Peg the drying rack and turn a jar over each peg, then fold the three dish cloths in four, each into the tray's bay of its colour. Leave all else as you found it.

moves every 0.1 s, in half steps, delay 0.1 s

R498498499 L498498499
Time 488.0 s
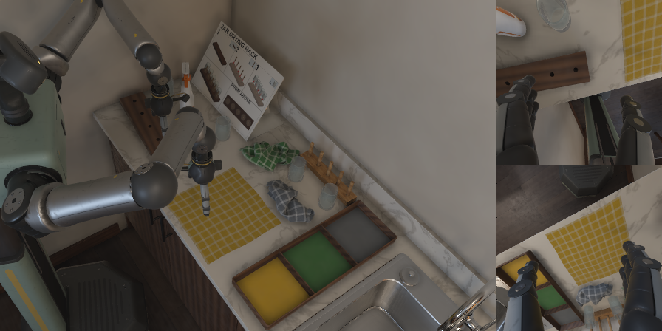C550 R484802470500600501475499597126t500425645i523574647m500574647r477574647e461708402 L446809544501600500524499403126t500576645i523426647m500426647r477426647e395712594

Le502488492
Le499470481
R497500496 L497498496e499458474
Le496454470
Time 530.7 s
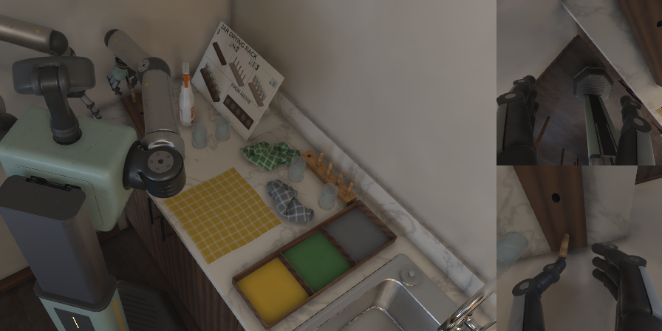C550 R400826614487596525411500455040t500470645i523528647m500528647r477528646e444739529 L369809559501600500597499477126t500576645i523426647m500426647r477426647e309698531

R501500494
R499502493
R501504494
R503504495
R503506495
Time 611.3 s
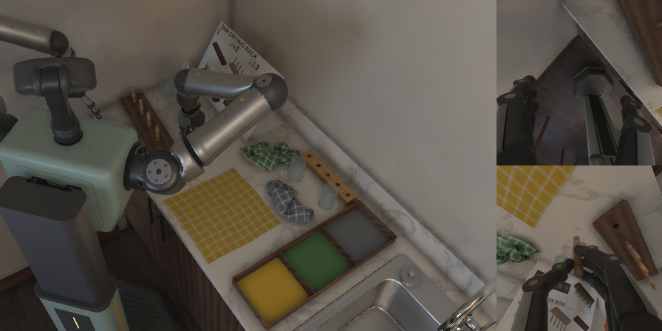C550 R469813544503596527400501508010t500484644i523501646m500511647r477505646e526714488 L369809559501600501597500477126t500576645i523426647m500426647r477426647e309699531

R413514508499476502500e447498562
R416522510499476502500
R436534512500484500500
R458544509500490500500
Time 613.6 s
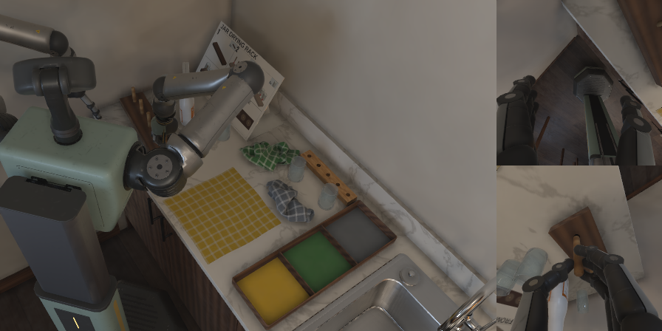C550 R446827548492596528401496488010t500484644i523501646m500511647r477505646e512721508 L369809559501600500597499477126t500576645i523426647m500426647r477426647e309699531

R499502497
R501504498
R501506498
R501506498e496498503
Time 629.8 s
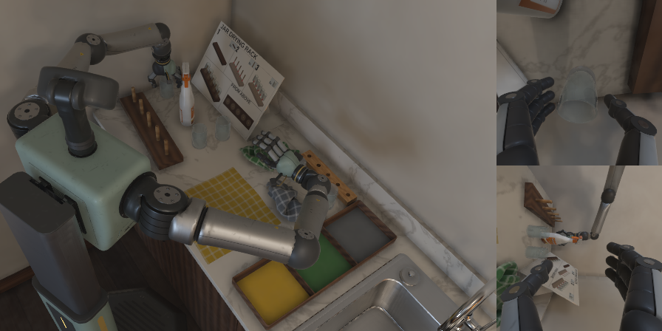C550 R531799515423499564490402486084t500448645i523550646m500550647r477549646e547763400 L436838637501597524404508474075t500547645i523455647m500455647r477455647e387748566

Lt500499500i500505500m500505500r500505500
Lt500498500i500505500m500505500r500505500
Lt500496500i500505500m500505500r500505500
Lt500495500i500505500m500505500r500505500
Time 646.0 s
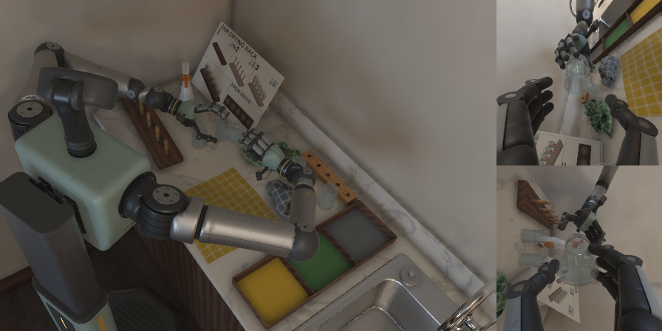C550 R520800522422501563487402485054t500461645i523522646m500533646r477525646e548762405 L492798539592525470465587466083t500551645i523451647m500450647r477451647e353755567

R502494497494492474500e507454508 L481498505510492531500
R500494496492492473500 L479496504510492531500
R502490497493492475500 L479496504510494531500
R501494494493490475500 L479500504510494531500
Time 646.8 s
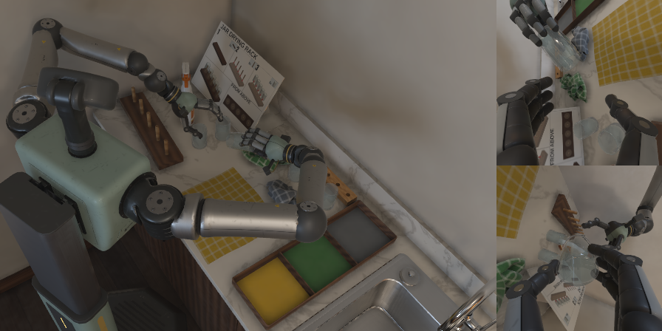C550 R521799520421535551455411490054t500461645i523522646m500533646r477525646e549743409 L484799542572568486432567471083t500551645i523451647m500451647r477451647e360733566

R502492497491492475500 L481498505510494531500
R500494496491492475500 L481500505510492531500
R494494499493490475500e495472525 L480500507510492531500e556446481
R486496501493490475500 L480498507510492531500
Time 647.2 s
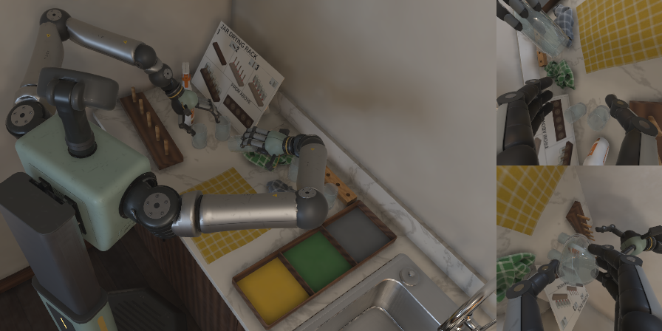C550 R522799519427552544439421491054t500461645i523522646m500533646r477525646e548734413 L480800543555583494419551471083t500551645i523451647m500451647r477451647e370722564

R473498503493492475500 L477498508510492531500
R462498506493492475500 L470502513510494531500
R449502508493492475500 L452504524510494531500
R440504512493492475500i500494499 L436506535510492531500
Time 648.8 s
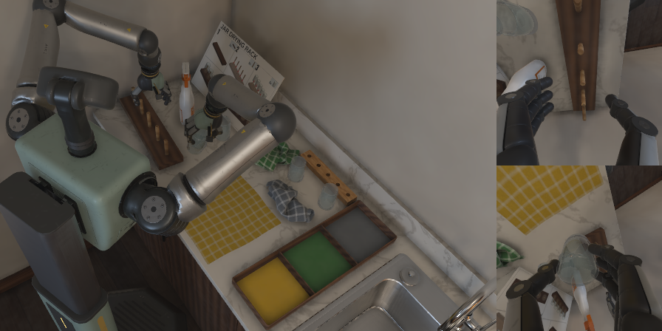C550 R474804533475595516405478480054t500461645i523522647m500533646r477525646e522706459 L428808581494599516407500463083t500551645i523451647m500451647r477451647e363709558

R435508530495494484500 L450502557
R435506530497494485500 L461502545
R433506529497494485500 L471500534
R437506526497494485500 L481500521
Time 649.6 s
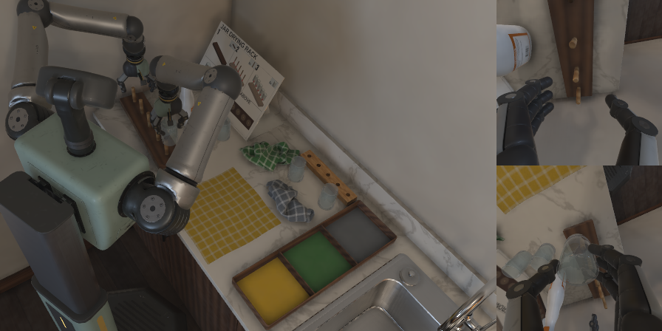C550 R448808546496600509404498473054t500461645i523522647m500533646r477525646e491705483 L416809596494598516407500463083t500551645i523451647m500451647r477451647e355713559

R489500503
R498498499501500498500 L500498496
R500496496
hold
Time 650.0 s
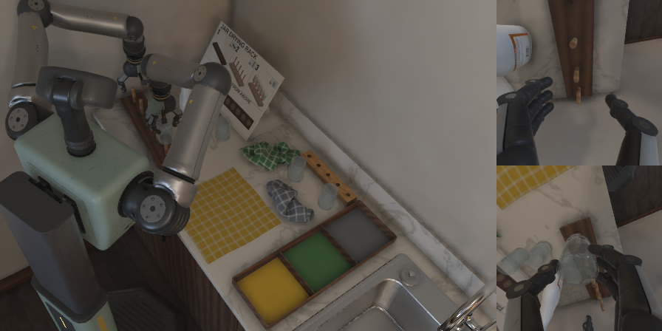C550 R446808547498600508404500473054t500461645i523522647m500533646r477525646e488705484 L416809595494598516407500463083t500551645i523451647m500451647r477451647e355713559

hold
hold
R504498497 L502498497
R505498496 L503498495
hold
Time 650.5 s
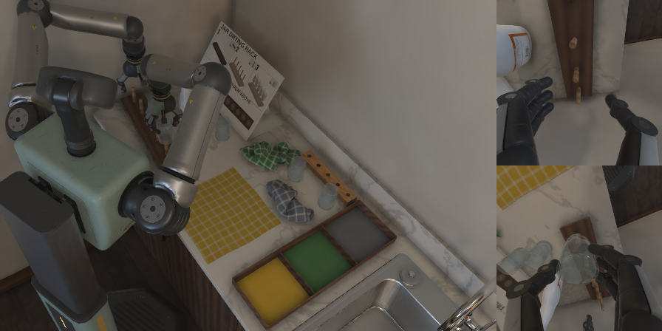C550 R446808547498600509404500473054t500461645i523522647m500533646r477525646e488705484 L416809595494598516407500463083t500551645i523451647m500451647r477451647e355713559

hold
hold
R497502501499500502500e493504505
R494508506497500505500e492510509
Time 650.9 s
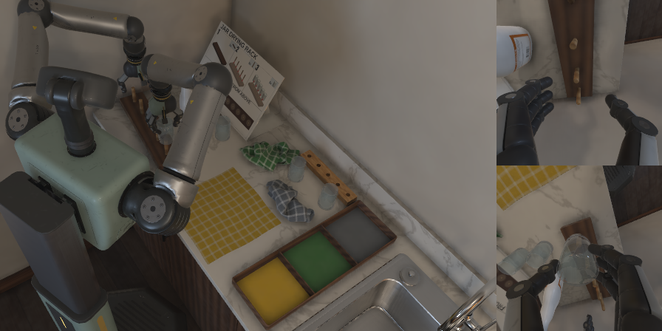C550 R446808547497600508404500473054t500461645i523522647m500533646r477525646e488705484 L416809595494598516407500463083t500551645i523451647m500451647r477451647e355713559

R495516504
R500522500
R502530497
R500536496
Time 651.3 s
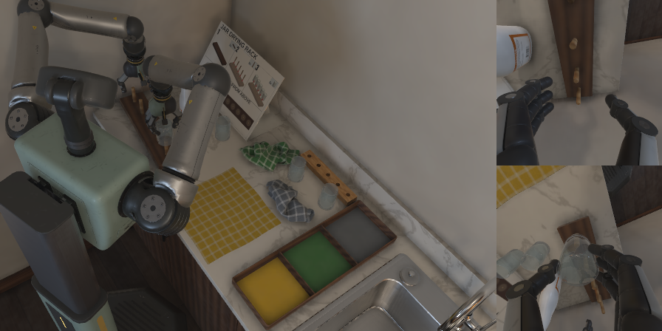C550 R445812548495600507404497473054t500461645i523522647m500533646r477525646e488708486 L416809595494598516407500463083t500551645i523451647m500451647r477451647e355713559

R500538496
R500538496
R499532497
R500528496
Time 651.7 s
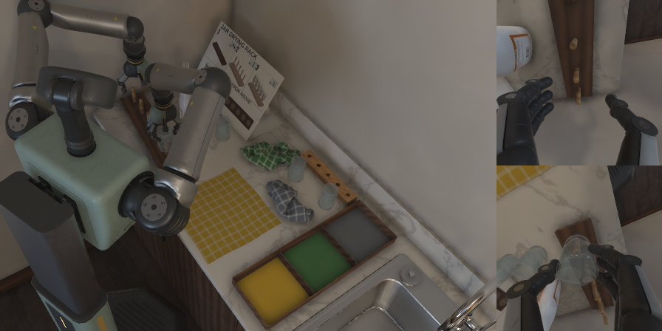C550 R445821548495600507404497473054t500461645i523522647m500533646r477525646e488714489 L416809595494598516407500463083t500551645i523451647m500451647r477451647e355713559

R502524497
R500520496
R499512497
R501508498
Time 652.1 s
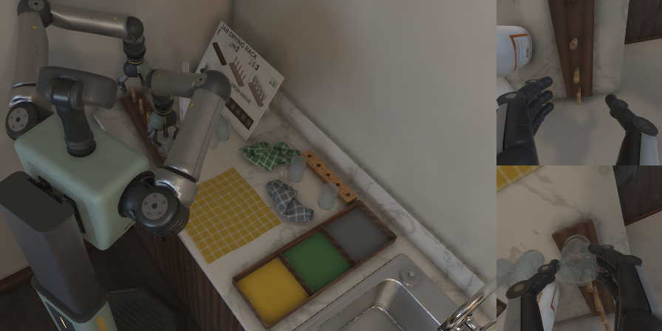C550 R445827548496600507404498473054t500461645i523522647m500533646r477525646e488717490 L416809595494598516407500463083t500551645i523451647m500451647r477451647e355713559

R500506496
R500504496
hold
hold
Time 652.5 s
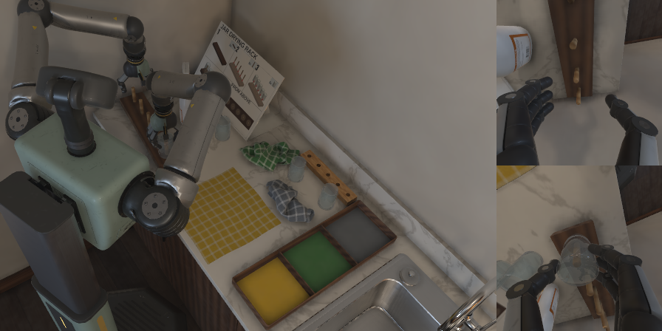C550 R445829548496600507404498473054t500461645i523522647m500533646r477525646e488718490 L416809595494598516407500463083t500551645i523451647m500451647r477451647e355713559

hold
R499498497t500507499i500496499m500497499r500496499
Rt500499500i500499500m500499500r500499500
Ri500501500m500501500r500501500
hold
Rt500500499i500502500m500502500r500501500
Rt500499500i500502500r500502500
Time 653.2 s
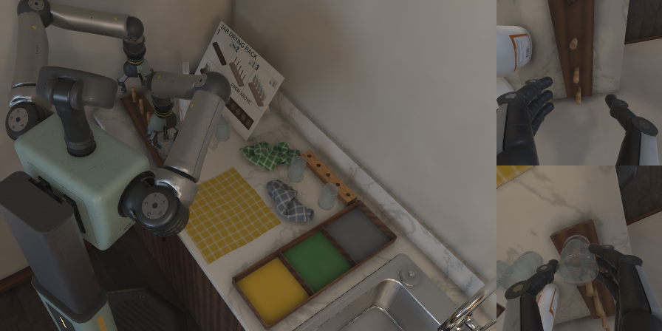C550 R445829548496600507404498473057t500459645i523523647m500534646r477526647e488718491 L416809595494598516407500463083t500551645i523451647m500451647r477451647e355713559

Rt500495500i500506500m500505500r500506500
Rt500491500i500512499m500508500r500514499
Rt500489501i500518500m500511501r500518500
Rt500490500i500520500m500511500r500516500
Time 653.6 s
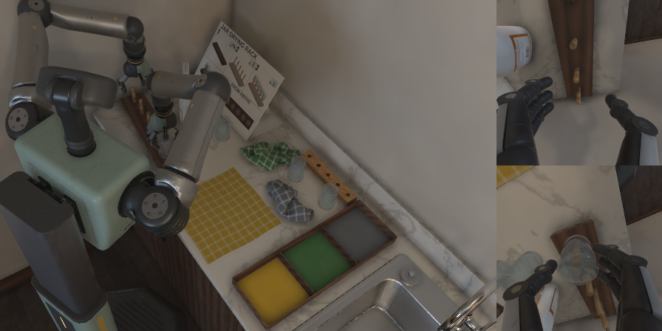C550 R445829548496600507404498473068t500454645i523531647m500540646r477535646e488718491 L416809595494598516407500463083t500551645i523451647m500451647r477451647e355713559

Rt500494500i500514500m500507500
Rt500498500m500503500
Rt500501500
Rt500502500
Rt500503500
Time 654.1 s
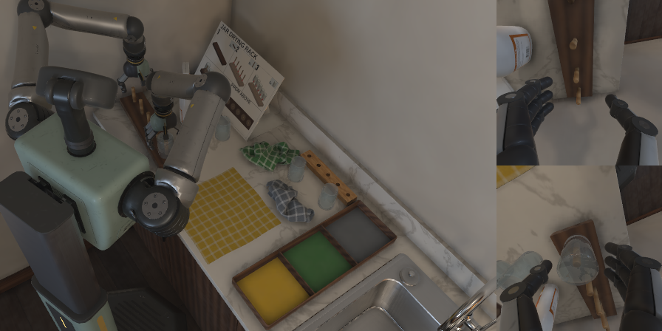C550 R445829548496600507404498473081t500449645i523548647m500548647r477548647e488718491 L416809595494598516407500463083t500551645i523451647m500451647r477451647e355713559

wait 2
R502484497
R502468497e497482494
R504452497e495470488
R508444502502502501500e499468486
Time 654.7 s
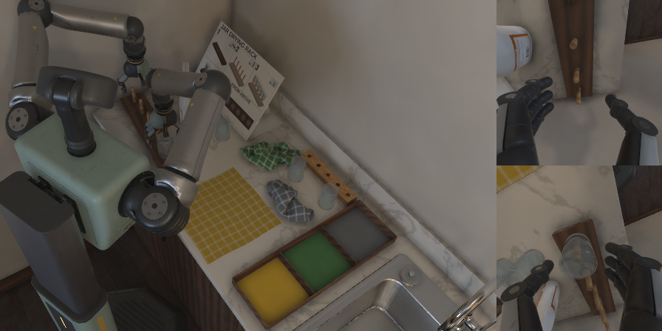C550 R445824548496600507404498473081t500450645i523548647m500548647r477548647e488716490 L416809595494598516407500463083t500551645i523451647m500451647r477451647e355713559

R524454514503508499500
R541474525504514500500 L502498497
R550490533504518500500
R554500535505520498500
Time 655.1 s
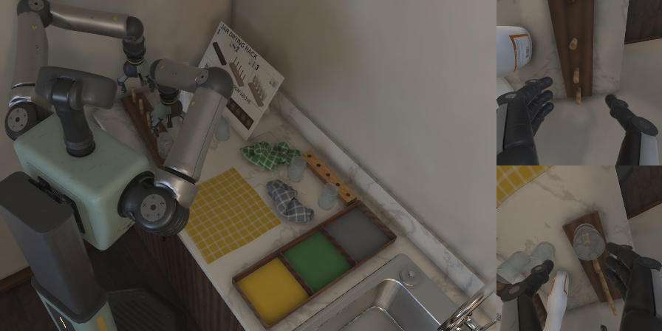C550 R452816553496599510402498480081t500450645i523548647m500548647r477548647e490711487 L416809595494598516407500463083t500551645i523451647m500451647r477451647e355713559

R554502535507520499500
R552502534507518499500
R551500531508518498500
R550502533508520498500
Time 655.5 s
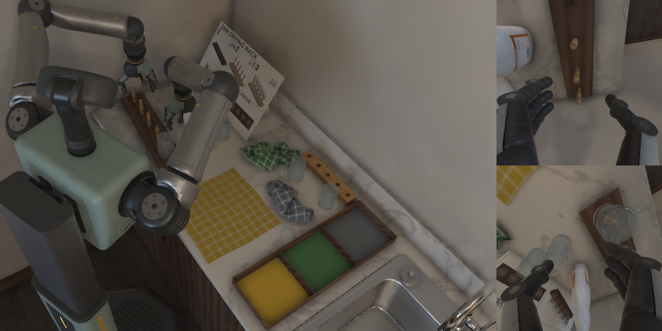C550 R464817561498599514400499495081t500450645i523548647m500548647r477548647e493714487 L416809595494598516407500463083t500551645i523451647m500451647r477451647e355713559

R549512532505518498500
R544522527504516500500e499524511
R530530517504510500500e498526512
R512534507503504499500
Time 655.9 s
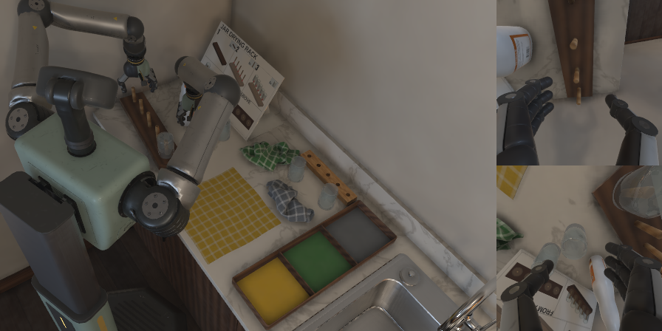C550 R474821568501598518400500508081t500450645i523548647m500548647r477548647e495718488 L416809595494598516407500463083t500551645i523451647m500451647r477451647e355713559

R503530499
R500522496
R500510496
hold
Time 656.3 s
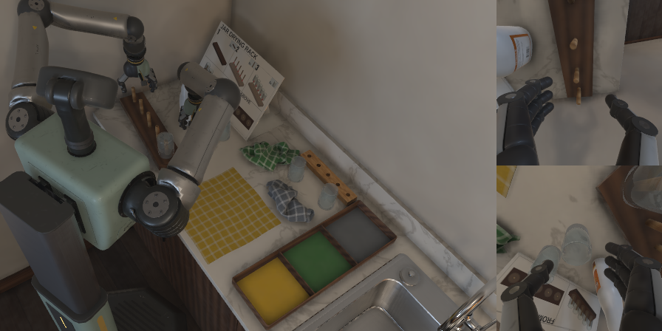C550 R475827569502598519400500509081t500450645i523548647m500548647r477548647e495722490 L416809595494598516407500463083t500551645i523451647m500451647r477451647e355713559

R499500497
hold
hold
R502502497
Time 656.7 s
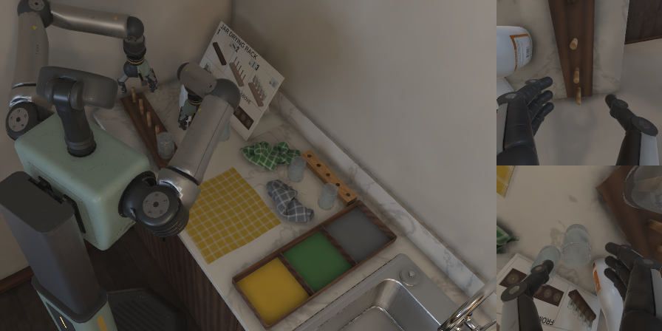C550 R474827569502598519400500509081t500450645i523548647m500548647r477548647e495723490 L416809595494598516407500463083t500551645i523451647m500451647r477451647e355713559

R502510497
R502518497
R502522497
R502524497e506528506
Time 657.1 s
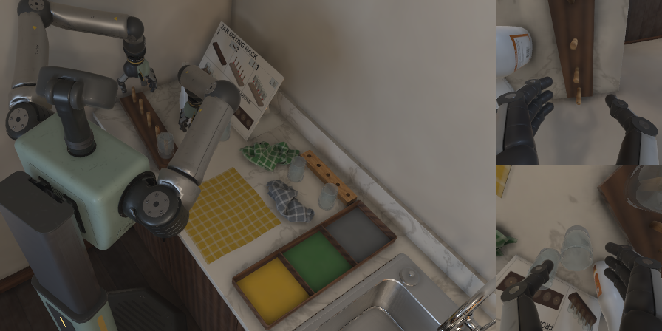C550 R475831569502598519400500509081t500450645i523548647m500548647r477548647e495724490 L416809595494598516407500463083t500551645i523451647m500451647r477451647e355713559

R500524496e508534507
R502522497
R502518497
R499512497
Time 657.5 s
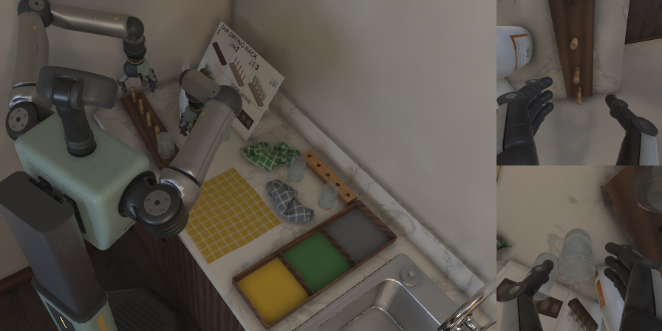C550 R475836569502598518400500509081t500450645i523548647m500548647r477548647e496730491 L416809595494598516407500463083t500551645i523451647m500451647r477451647e355713559

R499508497
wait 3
Rt500503500i500496500m500497500r500496500
Rt500505500i500495500m500495500r500495500
Ri500495500r500495500
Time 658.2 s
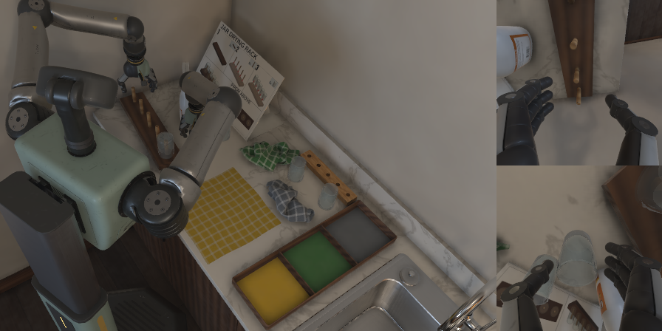C550 R475838569502598519400500509080t500450645i523547647m500548647r477547647e496731492 L416809595494598516407500463083t500551645i523451647m500451647r477451647e355713559

Ri500495500m500495500r500495500
Rt500503500i500495500m500495500r500495500
Ri500495500m500495500r500495500
Rt500504500i500495500m500495500r500495500
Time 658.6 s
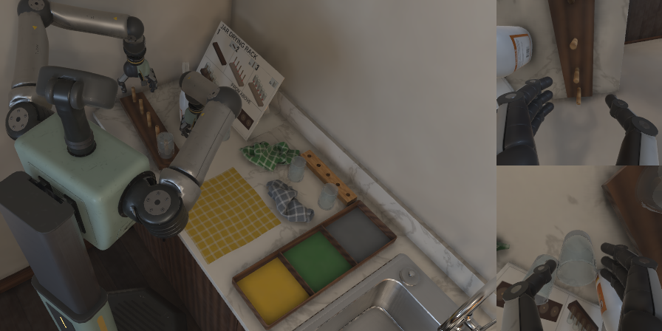C550 R475838569502598519400500509069t500455645i523540647m500541647r477541647e496731492 L416809595494598516407500463083t500551645i523451647m500451647r477451647e355713559

Rt500505500i500495500m500495500r500495500
Rt500505500i500495500m500495500r500495500
Rt500505500i500495500m500495500r500495500
Rt500505500i500495500m500495500r500495500
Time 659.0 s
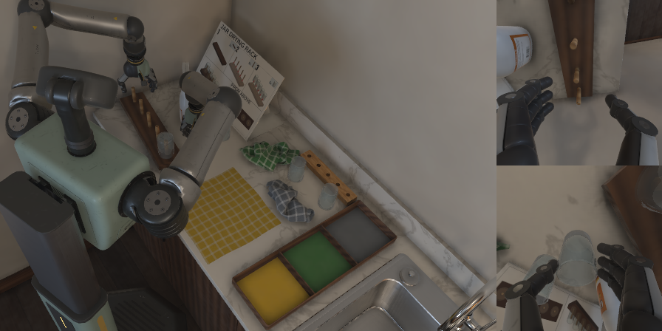C550 R475838569502598519400500509059t500459645i523535647m500536647r477535647e496731492 L416809595494598516407500463083t500551645i523451647m500451647r477451647e355713559

Rt500505500i500495500m500495500r500495500
Rt500499500i500495500m500495500r500495500
Rt500499500i500495500m500499500r500495500
Ri500495500r500495500
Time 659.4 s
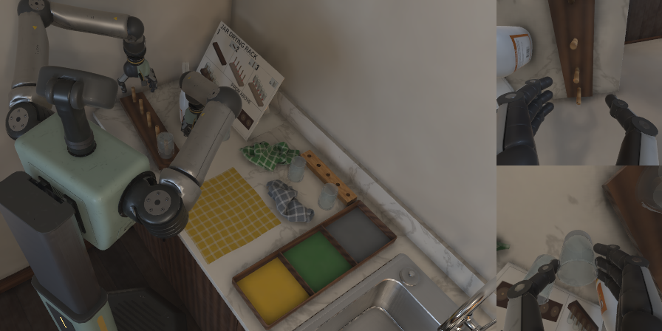C550 R475838569502598519400500509053t500461645i523529647m500532647r477530647e496731492 L416809595494598516407500463083t500551645i523451647m500451647r477451647e355713559

Ri500495500r500495500
Ri500495500r500495500
Ri500495500r500495500
Ri500499500r500495500
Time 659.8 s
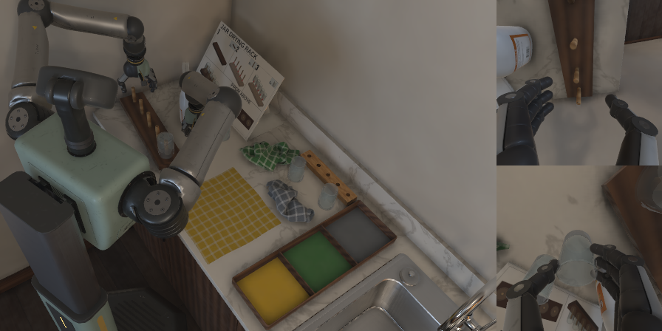C550 R475838569502598519400500509054t500460645i523525647m500532647r477524647e496731492 L416809595494598516407500463083t500551645i523451647m500451647r477451647e355713559

Rr500495500
Rt500501500i500498500m500499500r500499500
Rt500507499i500495499m500496499r500498499
Rt500512498i500493498m500494498r500496498
Rt500515498i500492498m500493499r500494498
Rm500494499r500494498
